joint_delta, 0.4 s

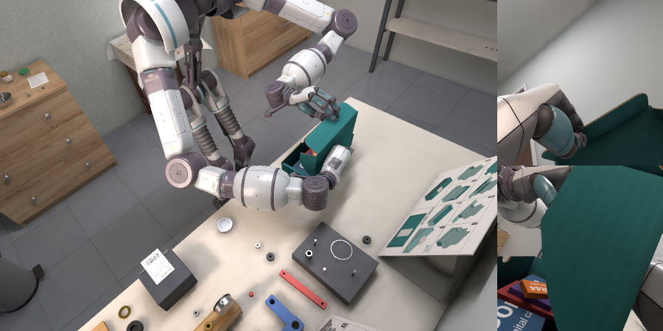R joints 52 27 -36 79 115 -67 -74, 687 -4 53, -8 67 -74, 8 74 67, 0, tips 17 56 150, 28 62 154, 6 64 154. L joints 77 37 -101 128 -53 -96 96, 619 7 213, 93 -2 -37, -37 0 -93, 0, tips 21 -49 152, 26 -66 154, 6 -67 154. Torso joints 511. Base. Camera 946 -709 907, -47 44 -77, 76 64 -10

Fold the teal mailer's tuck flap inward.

R497502501508495510503500t507520491i500484493m501491495 L492498497486495502509500t506476491i503518492m501510495 B500500500
